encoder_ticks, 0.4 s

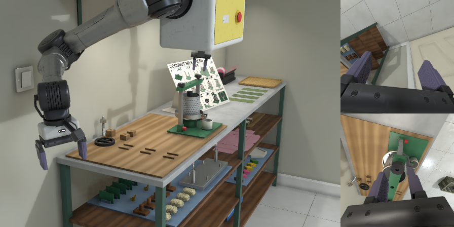R joints -14 110 -44 107 -71 26 -116, 271 -596 288, 7 8 -99, -92 -39 -9, 40. L joints 65 3 119 120 121 83 16, 168 516 228, -4 -9 -100, 53 84 -9, 94. Torso joints 631. Base. Camera -572 1347 668, 44 -85 -28, -89 -46 2
1891,3300,1553,3263,1237,2346,730,40,2790,2080,3406,3419,3424,2996,2224,94,631,0,0,2048

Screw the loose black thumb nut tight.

1838,3300,1619,3274,1111,2399,676,40,2790,2080,3406,3419,3424,2996,2224,94,631,0,0,2048
